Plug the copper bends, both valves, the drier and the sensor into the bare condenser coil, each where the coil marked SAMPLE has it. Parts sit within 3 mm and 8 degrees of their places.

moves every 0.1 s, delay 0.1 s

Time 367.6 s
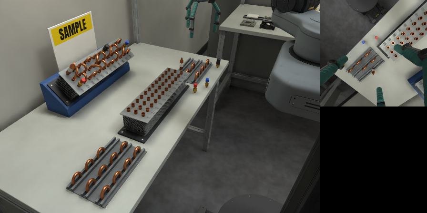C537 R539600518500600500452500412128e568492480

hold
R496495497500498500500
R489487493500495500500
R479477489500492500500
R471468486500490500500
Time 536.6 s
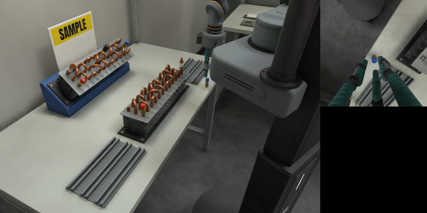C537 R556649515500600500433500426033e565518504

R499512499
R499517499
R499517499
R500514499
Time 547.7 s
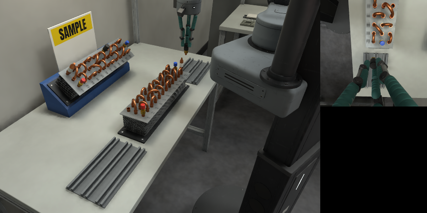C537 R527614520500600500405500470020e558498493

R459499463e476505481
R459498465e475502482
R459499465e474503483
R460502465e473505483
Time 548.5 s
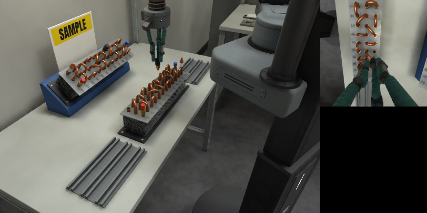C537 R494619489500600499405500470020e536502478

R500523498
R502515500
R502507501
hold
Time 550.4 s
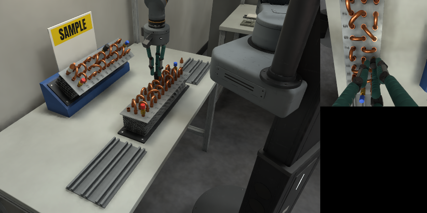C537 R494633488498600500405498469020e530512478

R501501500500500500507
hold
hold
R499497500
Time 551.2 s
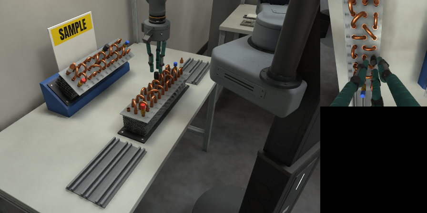C537 R495628489498600500405498469027e531509478

R518491534
R522498543
R523500546
R523500548
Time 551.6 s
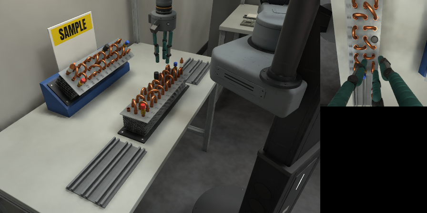C537 R501624502499600500405499469035e538506486

R524499549
R525499550e518509527
R524499551500501499500e518512526
R524501552
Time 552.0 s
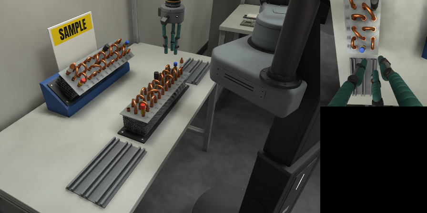C537 R512624526499600499405499469035e545509498

R525504551
R524512547
R521524542
R517532534
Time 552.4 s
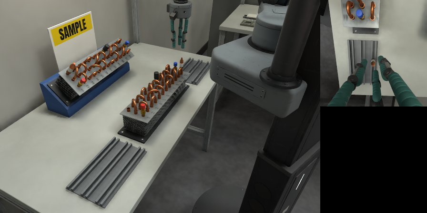C537 R522627548500600498405499470035e551516511

R510533521
R504527509502500500500
R501518502
R500509500
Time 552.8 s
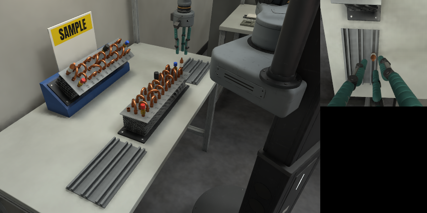C537 R526640556500600499405500470035e551528519

R499504500
hold
hold
hold
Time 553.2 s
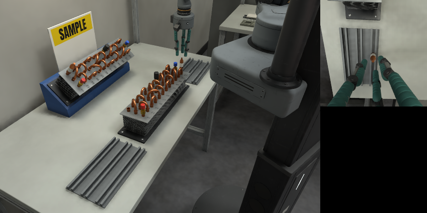C537 R526642556500600500405500470035e551530519

R501504499
R502509498
R501515499
R500518500
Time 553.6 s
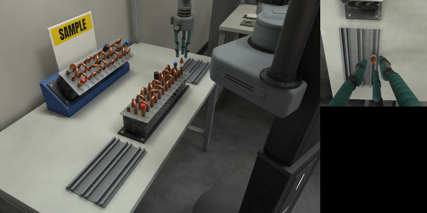C537 R526644556500600500405500470035e551531519

R500519500
R500517500
R501513500
R501508500501500500465
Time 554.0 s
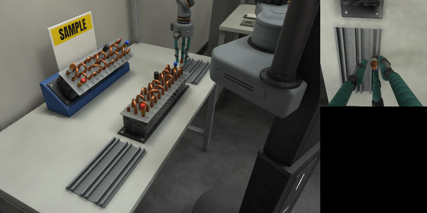C537 R526652556500600499405500470035e550537521

hold
R500501500
hold
hold
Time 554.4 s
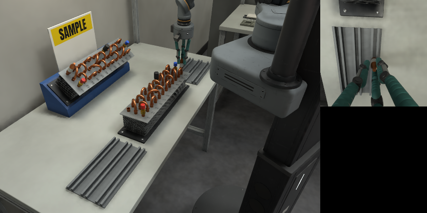C537 R527654556500600500405500469019e550538521

hold
hold
hold
hold
R500492499
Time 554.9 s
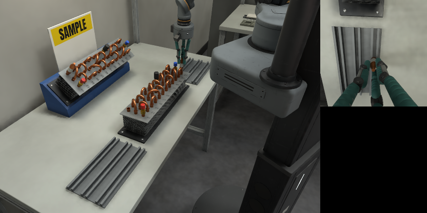C537 R527654556500600500405500469018e550538521

R500482498
R498467494
R494456488
R489456479e499464481
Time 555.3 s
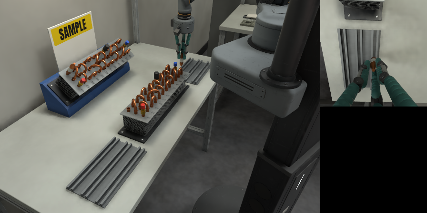C537 R526643554499600501405500470018e551531519

R486461470e497467477
R483462467e495467475
R481461466e494469475
R481464464e496472473
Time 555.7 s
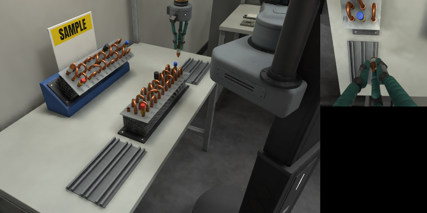C537 R520625542500600501405500469018e550515509

R480469461
R478478455
R474488451
R471496451
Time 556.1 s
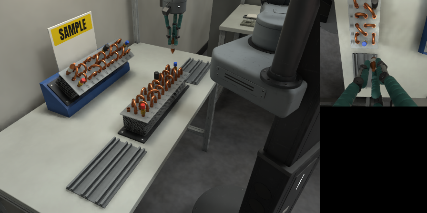C537 R511614523500600501405500470018e549504496

R471500452
R473501452498500500500
R475500452
R476499450
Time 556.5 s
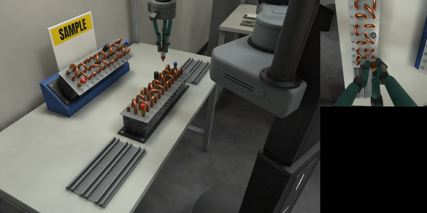C537 R500613502500600500405500470018e541501485

R476498450
R475499451
R474500451e483505475
R474500452
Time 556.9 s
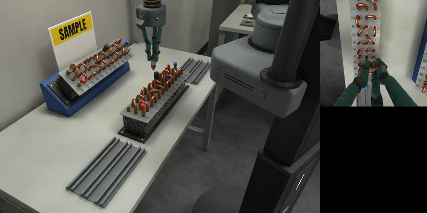C537 R490613480500600500405500470018e534500473

R474498453
R473498452
R473500452499499500500
R474502454
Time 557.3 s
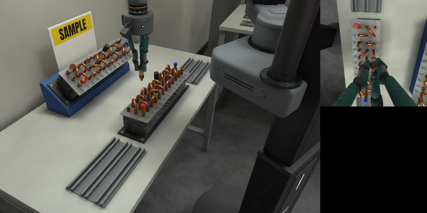C537 R479613458500600500405500469018e526502462

R474504456
R479512464
R485521473
R492526485
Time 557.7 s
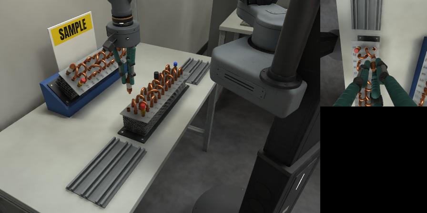C537 R470617440501600499405501469018e516506451

R497526495
R499521500
R500513501
R500505500
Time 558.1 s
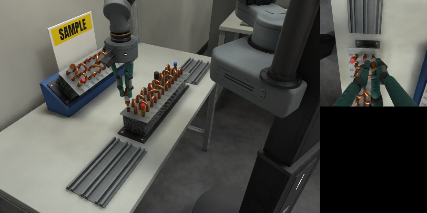C537 R468626438501600499405500469018e511513448

hold
hold
hold
R501501501
R501503501
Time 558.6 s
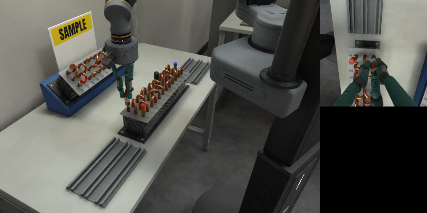C537 R468627438500600499405500469018e511514448

R501505501499501499500
R500506501
R500506500
R500506500
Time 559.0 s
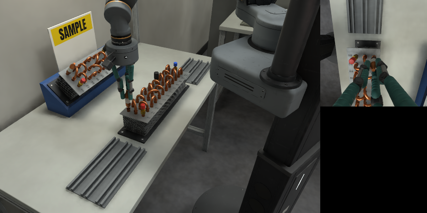C537 R468629438501600498405501470018e510515448

R500505500
R500504500
R500503500
hold
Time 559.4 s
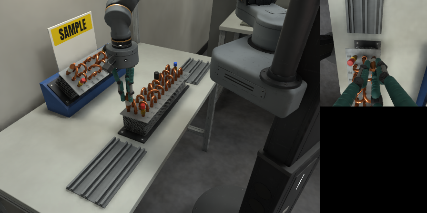C537 R468632438501600498405501470018e509517448

hold
R500500500500500500514
R500500500500500500507
hold
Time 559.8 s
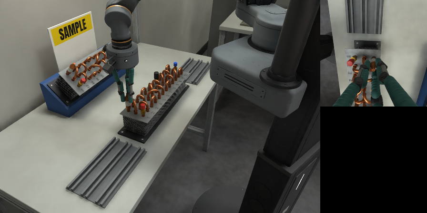C537 R468632438501600498405501470019e509517448

hold
R500499500
R501493500
R501484500
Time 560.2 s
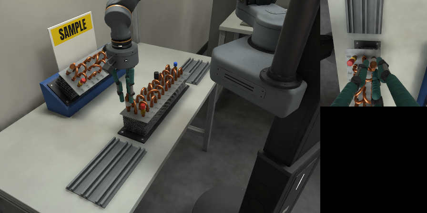C537 R468632438501600498405501470025e509517448

R501469500
R502456502500499500540
R507453511501500500540
R513458522501500500540e526474514
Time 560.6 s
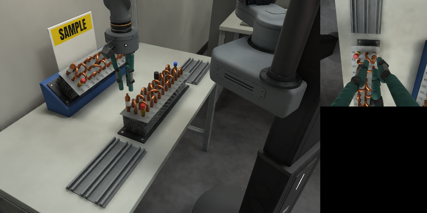C537 R469617439500600498405500469026e514509449

R518471532501500500540
R520485537501500499540
R517494532501500499540
R511499522500500499540
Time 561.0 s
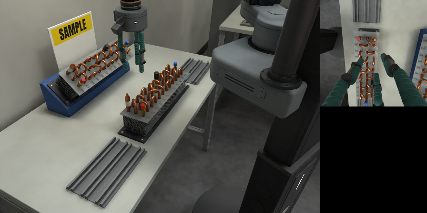C537 R476606453500600500405500469058e524499456

R506501511500500500540
R502501504501500500540
R501500500501500500540
R500500499500500499539
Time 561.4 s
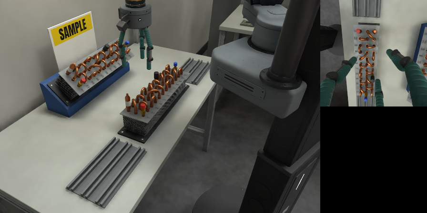C537 R478606457500600500405500469094e527498460

hold
R499500500500500500500
hold
hold
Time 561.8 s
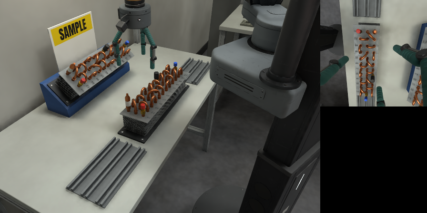C537 R478606457500600500405500469128e526498460

hold
hold
hold
hold
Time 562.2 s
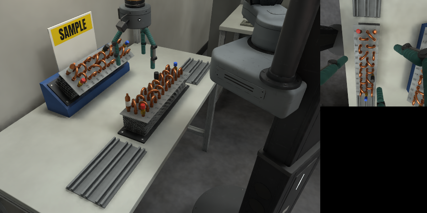C537 R478606457500600500405500469128e527498459

hold
hold
hold
hold
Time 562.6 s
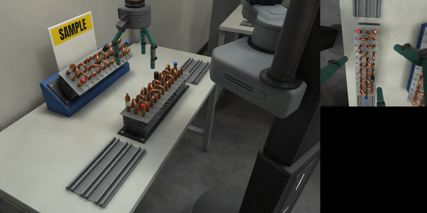C537 R478606457500600500405500469128e527498459

done
